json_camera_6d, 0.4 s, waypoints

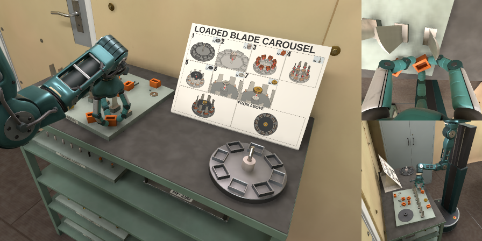R -213 -9 806, -4 80 60, 56 51 -65, 32, tips 0 -24 152, 21 12 153, -20 12 153. Base. Camera 523, 4 -80 -59
{"arm": {"position": [-0.213, -0.009, 0.806], "rotation": [0.829, -0.306, 0.468, 0.558, 0.513, -0.653], "gripper": 0.032, "thumb": [0.000, -0.024, 0.152], "index": [0.021, 0.012, 0.153], "middle": [-0.020, 0.012, 0.153]}, "base": [0.000, 0.000, 0.000]}

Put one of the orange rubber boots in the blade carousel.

{"arm": {"position": [-0.213, -0.013, 0.801], "rotation": [0.832, -0.305, 0.464, 0.554, 0.514, -0.655], "gripper": 0.013, "thumb": [0.000, -0.015, 0.149], "index": [0.008, 0.005, 0.146], "middle": [-0.006, 0.004, 0.147]}, "base": [0.000, 0.000, 0.000]}
